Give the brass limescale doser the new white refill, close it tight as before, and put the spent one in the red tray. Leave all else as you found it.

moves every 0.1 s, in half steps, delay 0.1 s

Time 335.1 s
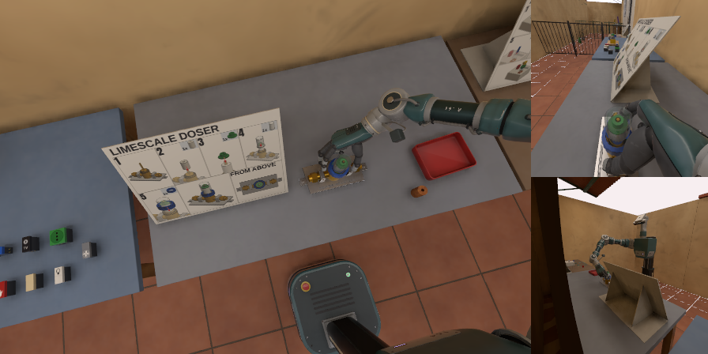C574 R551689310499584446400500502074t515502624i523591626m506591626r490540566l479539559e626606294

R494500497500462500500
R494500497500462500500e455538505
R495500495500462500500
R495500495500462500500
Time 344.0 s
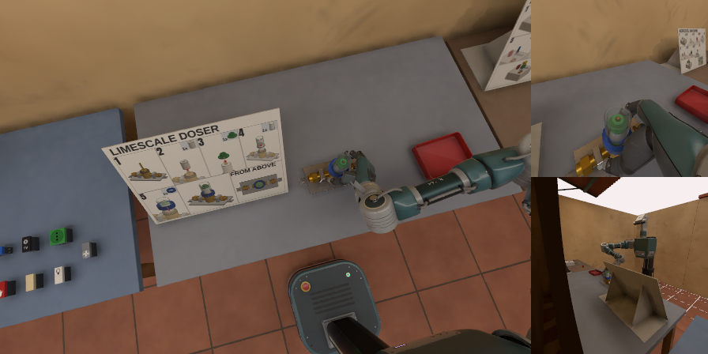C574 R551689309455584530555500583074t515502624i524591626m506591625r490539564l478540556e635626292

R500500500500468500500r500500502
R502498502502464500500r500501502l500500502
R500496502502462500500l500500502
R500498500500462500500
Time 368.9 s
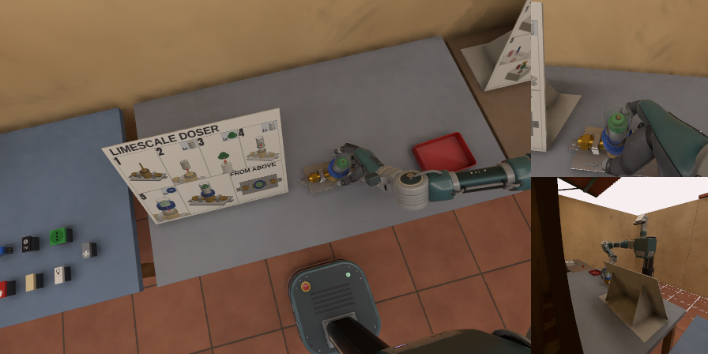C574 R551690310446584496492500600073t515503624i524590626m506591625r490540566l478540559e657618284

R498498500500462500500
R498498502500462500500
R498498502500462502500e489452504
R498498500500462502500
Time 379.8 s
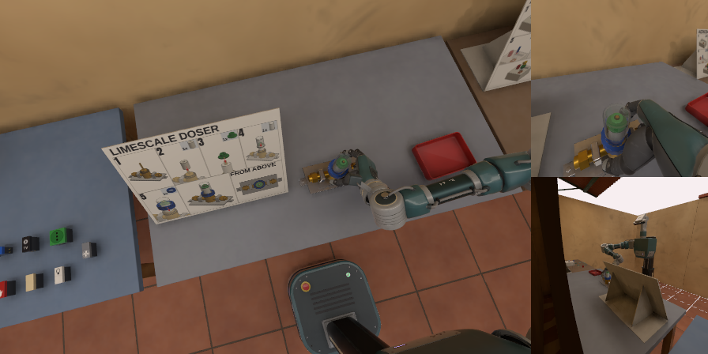C574 R552690309452584524545500589076t515501625i524592626m506593626r490541562l478539556e641628290

R498476498r500500502
R499466496l500500502
R497456495t500501500r500499501e506472503
R496448497r500499501l501500502
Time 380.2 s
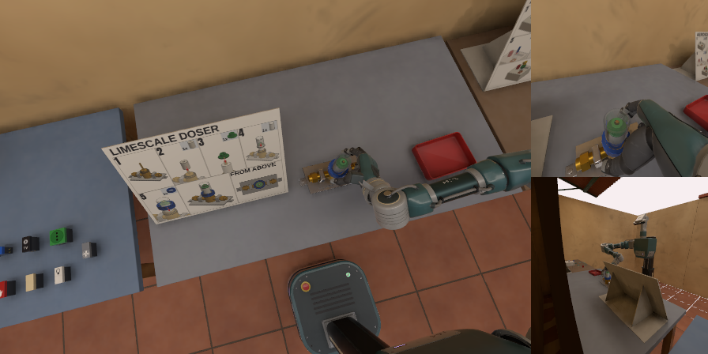C574 R552686309452584524545500589078t515500625i523593626m506593625r490541565l478539558e641626290

R498446500500496498500r500499501
R498444500497488493500
R498442502494480487500t500501500m500499500e517450497
R497442504495476483500t500506500i500498500m500497500r500500499l500500499
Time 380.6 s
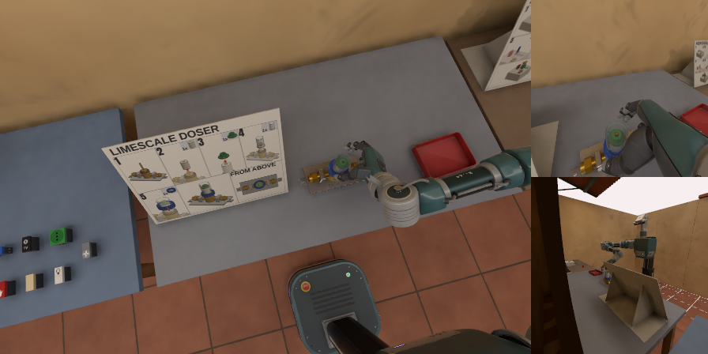C574 R551675309452585522542500591077t515501625i523593626m506593625r490540566l479539560e643619290

R496456501496478485500t500501500i500501500m500499500r499500500l500500499
R496478499i500499500l500500501
Rr500500501l500500501
hold
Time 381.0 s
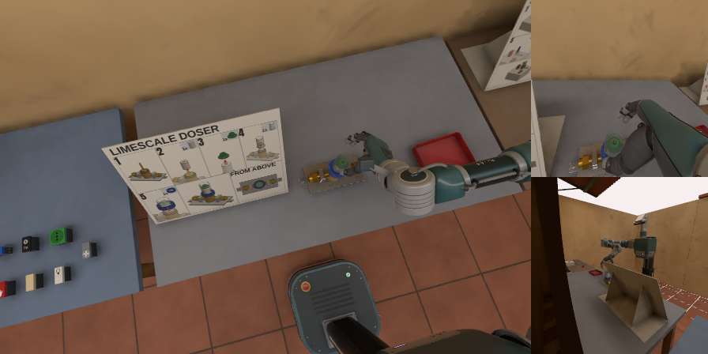C574 R551666310458590513529500596074t515503625i523593626m506591625r490540566l479539559e645611289

hold
R513498494499494496500
R528498490499486492500t500501500i500499500m500499500
R547496487500478488500t500504500m500498500r500500499l500500499e559484473
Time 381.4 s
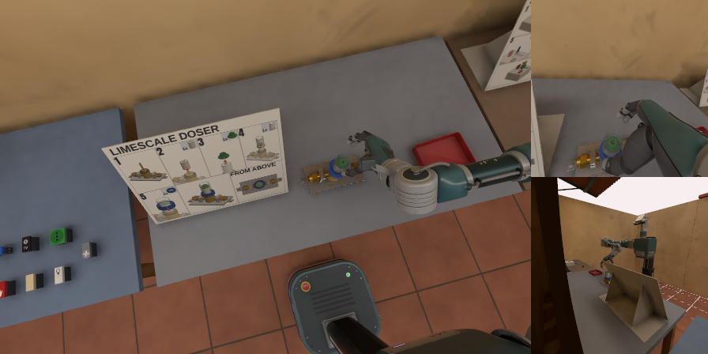C574 R554666309460591511525500597074t515503625i523591626m506591625r490540566l479539560e649611288

R557496485498474486500t500502500r500500499e568480464
R563494486499470484500t500502500i500499500m500498500e576482455
R563494484499470484500t500507500i500496500m500496500r500500498l501500499
R564496482499470482500t499500500i500501500m500499500r500500501l501500500
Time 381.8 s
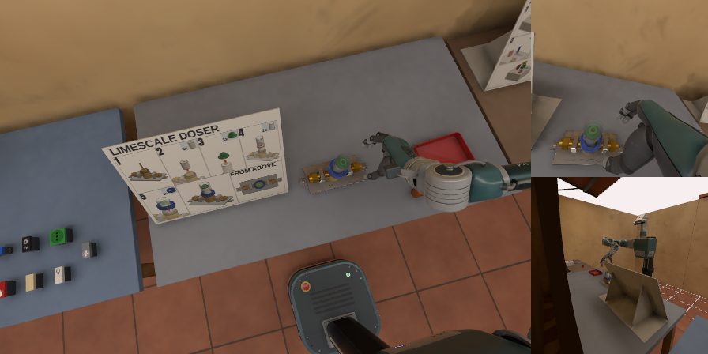C574 R566666306468595503507499600069t515505625i523590626m506589625r490540565l478539559e660608282

R564502482499470482500t500504500i500499500m500497500r500500501
R566512480500468484500t500498500i500499500m500501500l500500501
R568522478502468486500t500499500i500499500m500499500
R570528479504468486500i500498500
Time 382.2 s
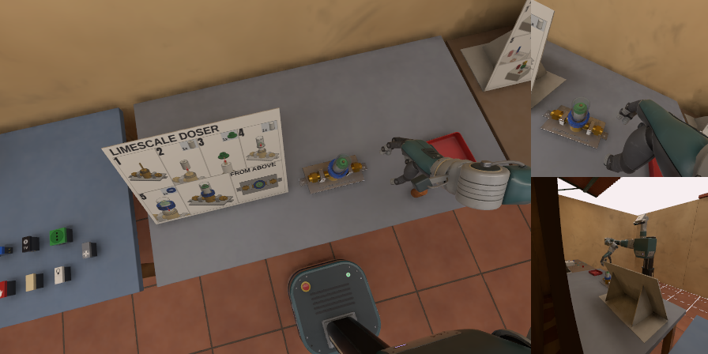C574 R582668302481598497482499598065t515507625i523589626m506587625r490540566l479539560e678609266

R570528481506468485500t500501500
R570528479506468485500t500502500i501500500m500499500
R568526478506470485500t500507500i500498500m500496500r500500498l500500498
R570528477504470486500t500499500i500501500m501500500r500500501l501500500
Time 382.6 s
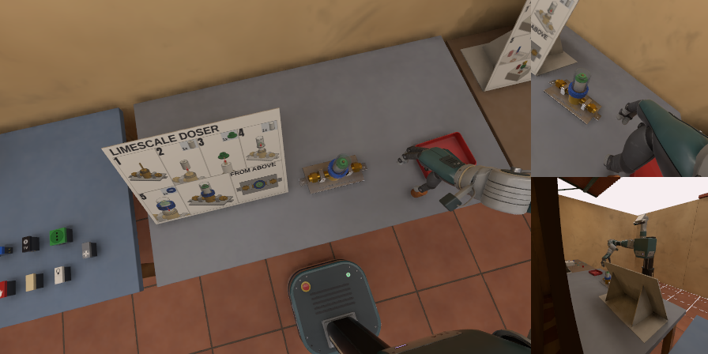C574 R596673298490599498462498592063t515509625i524588626m506586625r490540566l479539560e687612254

R568530478504470486500t500504500i500497500m500497500r500500499l501500500
R557536483504476488500t500499500i500499500m500499500r500500501l500500501
R543542486503486492500t500502500i500500499
R528548490501494496500t500507500i500497500m500496500r500500499l500500499
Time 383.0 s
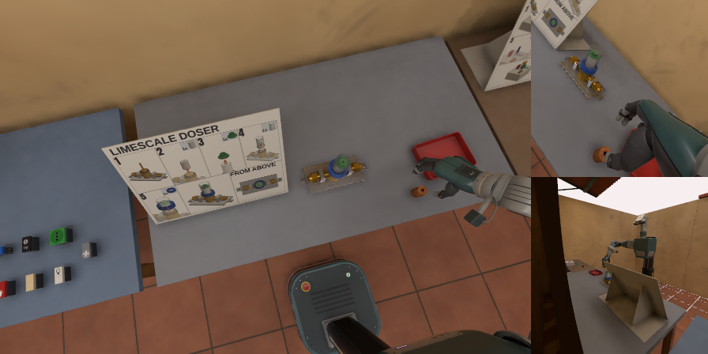C574 R609680295499600500445500584058t515511625i524586626m506583625r490540566l479539559e695616238

R522552491t500500499m500499500r500500501l501500500
R515544492t500503500m500498500r500501500
R511532494t500496500m500501500r500500501l500500501
R505514495
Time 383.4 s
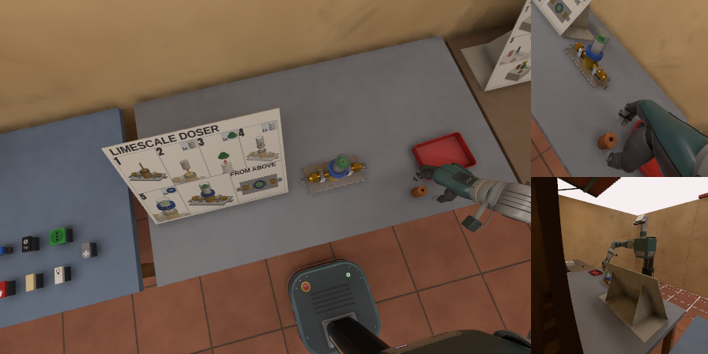C574 R614690293500600500444500583053t515514624i524583626m506581625r490540566l479539559e696617234

hold
R498500498t500499500
hold
Ri500499500
R498504498
R498510498i500500499
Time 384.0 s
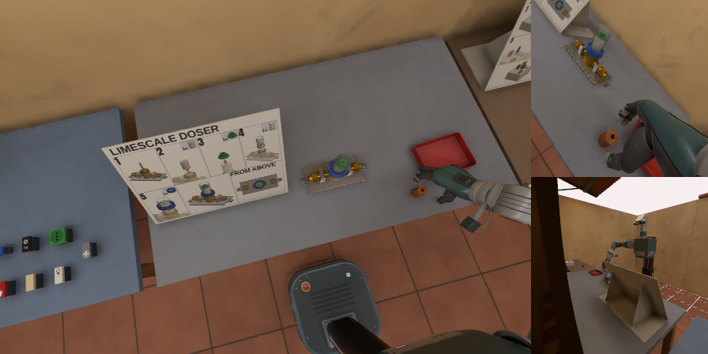C574 R615691293500600500444500583056t515511625i524583626m506582625r490540566l479539560e696617233

R496518499t500505500i500498500m500498500r500500499l500500499
R496522499t500501500i500499500m500499500r499500500l501500500
R496524497t500504500i500497500m500498500r500500499l500500499
R496524497t500501500i500499500m500499500r500501500l500500501
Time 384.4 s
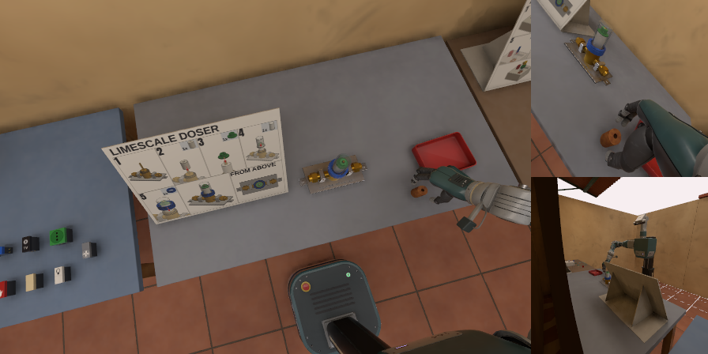C574 R614695293500600500444500583052t515514625i524581625m506581625r490540566l479539559e696617236

R496520497t500499500l500500501
R498514498r500500501l501500500
R498508498t500499500
hold
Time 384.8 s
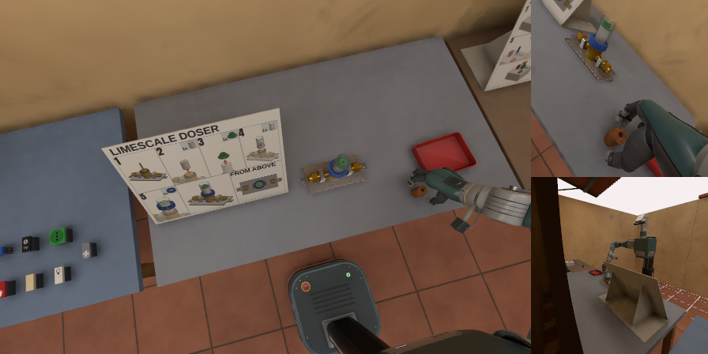C574 R614699293500600500444500583051t515514625i524580625m506580625r490541566l479539560e695618238

hold
R498498498t500503500i500497500m500497500
Rt500505500i500495500m500495500
Rt500505500i500495500m500495500
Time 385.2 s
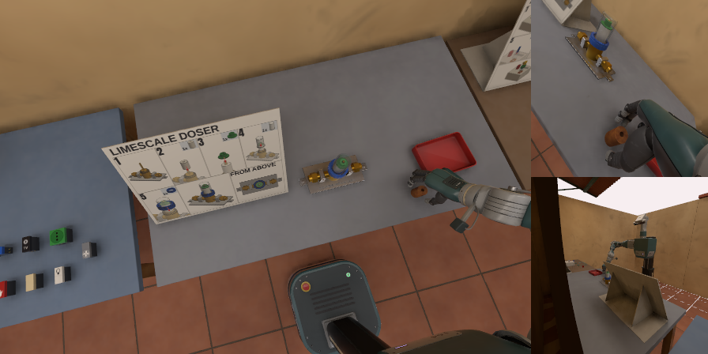C574 R614700293500600500444500583049t515515625i524578625m506578625r490540566l479539560e695618238

Rt500505500i500496500m500496500
Rm500498500r500500499
Rt500501500
Rt500504500i500498500m500498500
Rt500509498i500495499m500495499r500500498l500501498
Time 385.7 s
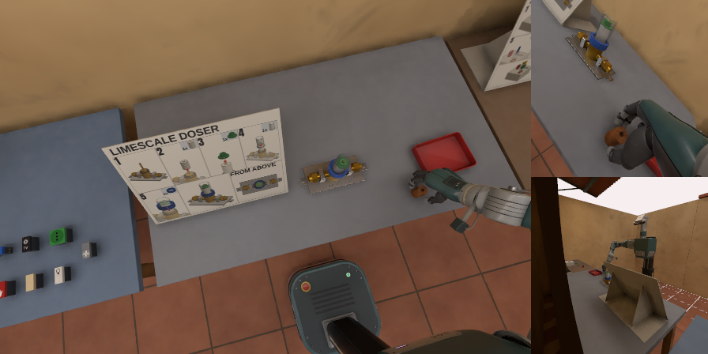C574 R614700293500600500444500583038t515520625i524573625m506573625r490540566l479539559e695618238

Rt500504500i500496500m500496500r500500501l499500500
Rt500504500i500496500m500496500r500500501l500500501
Ri500497501m500496501
Rt500503500i500496500m500496500
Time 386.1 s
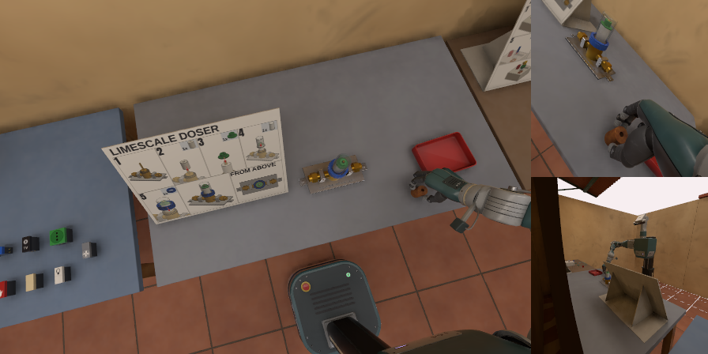C574 R614700293500600500444500583027t515526624i524568625m506569625r490540566l479539559e695618238

Rt500499500i500495500m500501500
Ri500494500
Rt500504499i500499499m500497499
Rt501512497i499497498m500494498r500500498l500500498
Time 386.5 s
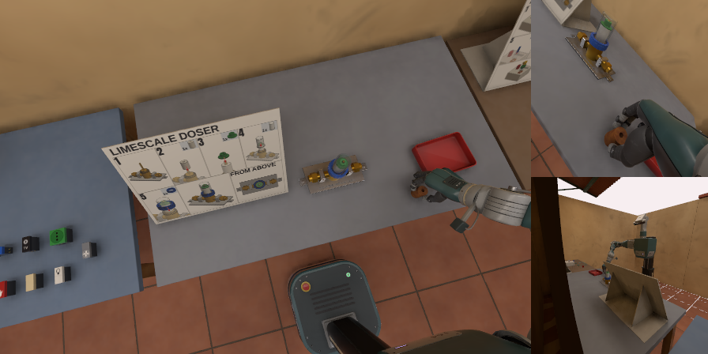C574 R614700293500600500444500583026t515525624i524564626m506569625r490540566l479539560e695618238

Rm500494498r500500497
Rt501509498m500496499r500500497l501500497
Rt501510498i499495499m500495499r500500497
Rt501512497m500494498r500500497l501501497
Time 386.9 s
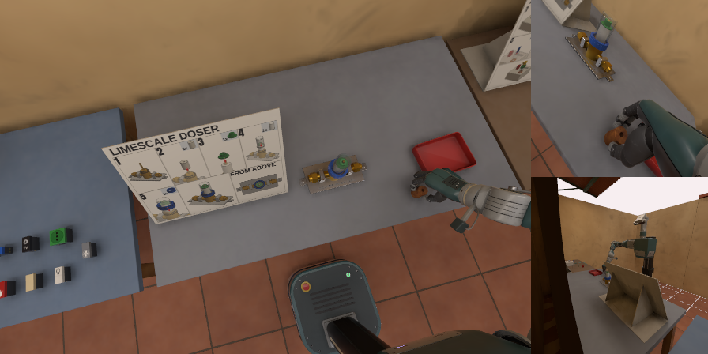C574 R614700293500600500444500583023t515528624i523565625m506567625r490540564l479539557e695618238

Ri499494499r500500497
Rr500500497l500500498
Rt501512497m500493498r500500497l500500498
R498498498t501513497l500500498
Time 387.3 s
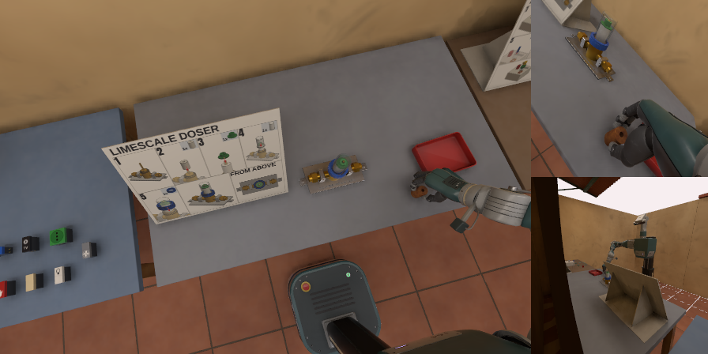C574 R614700293500600500444500583023t515528624i523565625m506566625r490540560l479540554e695618238

R498488498i499494498r500501498l500501498
R498476498
R498462498t501514496i499493498l500501499
R498454498r499501499l500501499
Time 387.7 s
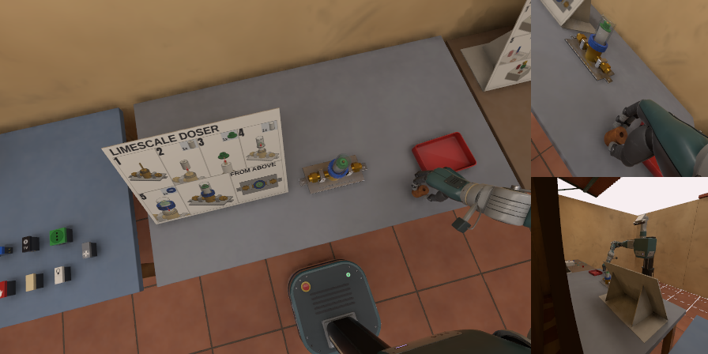C574 R614696293500600500444500583022t515528624i523565625m506566625r491541557l479541552e696617236

R501450504m500492497
R509454509t501515496r499501499
R520462525
R530470539r500502499
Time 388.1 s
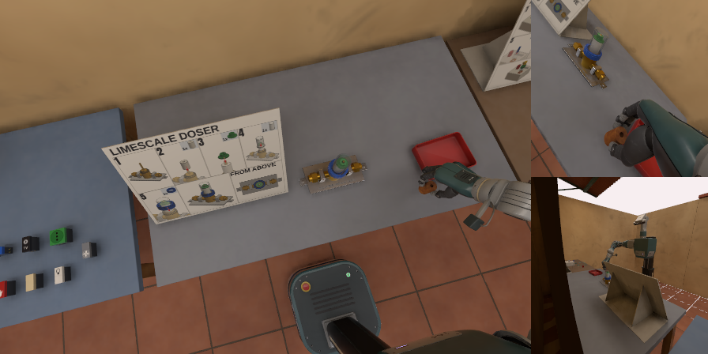C574 R615688295500600500444500583022t515528624i523565625m507566625r490542556l478542551e697617233

R539482549t501516496
R545492551i499492498
R546498554m499491497
R544500553
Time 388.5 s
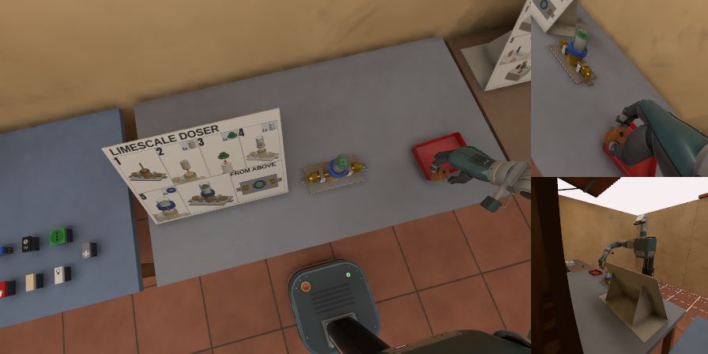C574 R623684304500600500444500583022t515528624i524565625m507566625r490543556l478542551e697617231

R544500553
R543502551
R536514544
R527528533
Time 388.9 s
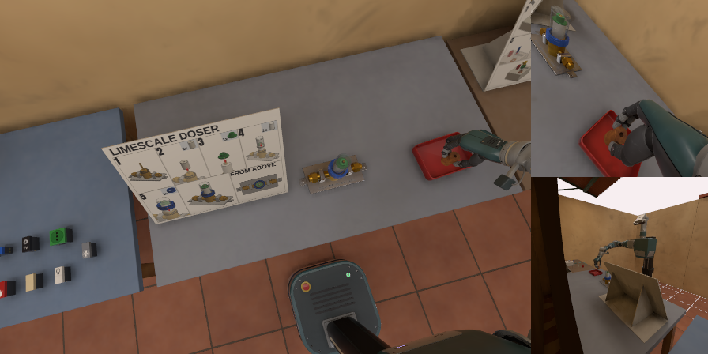C574 R634684317500600499444500583022t515528624i524564625m506566625r490543556l478542551e696616235

R517534519
R507534507
R502532500
R500532498
